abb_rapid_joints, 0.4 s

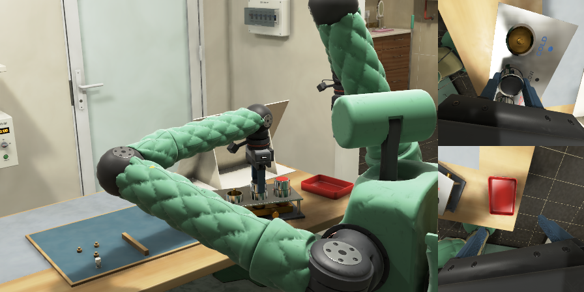R joints 163 -15 119 127 27 60 -79, 398 -559 214, 1 0 -100, 9 -100 0, 110. L joints 105 7 -85 109 106 -92 150, 524 -226 103, 0 0 -100, 74 -68 0, 46. Torso joints 454. Camera -335 1214 737, 55 -79 -29, -83 -56 -3
T_ROB_R: MoveAbsJ [162.7,-15.4,118.8,127.4,26.9,59.9,-79.1], vmax, fine, tool0;
T_ROB_R: g_MoveTo 110.0;
T_ROB_L: MoveAbsJ [105.4,6.9,-84.9,108.6,106.4,-91.6,150.1], vmax, fine, tool0;
T_ROB_L: g_MoveTo 46.0;
Set_torso [454.0];

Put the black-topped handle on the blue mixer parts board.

T_ROB_L: MoveAbsJ [105.8,6.7,-84.5,108.3,106.8,-92.0,150.0], vmax, fine, tool0;
T_ROB_L: g_MoveTo 36.3;
